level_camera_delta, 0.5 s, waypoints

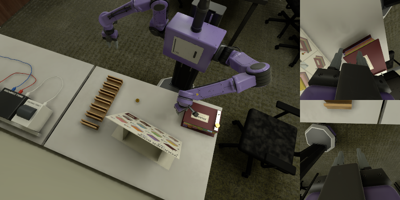R -250 846 835, 0 100 0, -99 0 16, 42. L 209 932 380, 10 99 5, 87 -11 48, 45. Base. Camera 1048, 1 90 44, 100 -1 0

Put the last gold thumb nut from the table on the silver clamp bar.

R500500499500499499500 L368521556498456503500 B500500500
